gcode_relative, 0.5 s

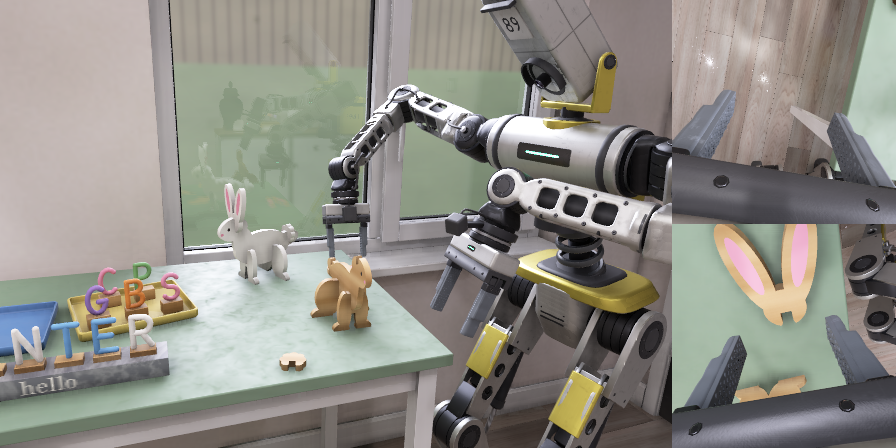R 293 -389 833, 9 28 -96, -95 31 0, 69. L 421 114 909, 38 -9 -92, -21 -98 1, 80. Base. Camera 967 653 1267, -50 -82 -28, -86 52 2

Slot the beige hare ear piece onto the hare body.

T1 G91 G1 X2.1 Y12.5 Z-36.9
